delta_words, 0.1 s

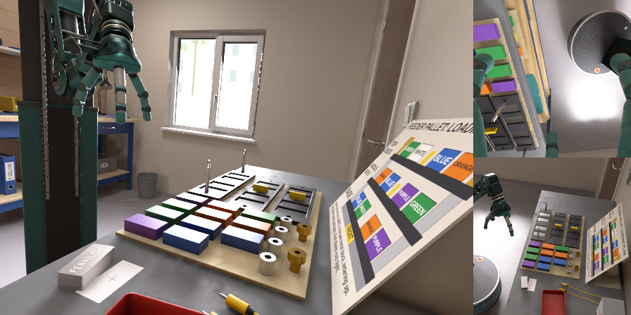R -265 28 549, 0 100 0, -52 0 86, 148, tips 0 -84 153, 73 42 153, -73 42 153. Base. Camera 235, 2 17 98, 99 -10 0

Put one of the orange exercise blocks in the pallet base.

R up 1 away 1 tipaway 0m500500500 B505500485
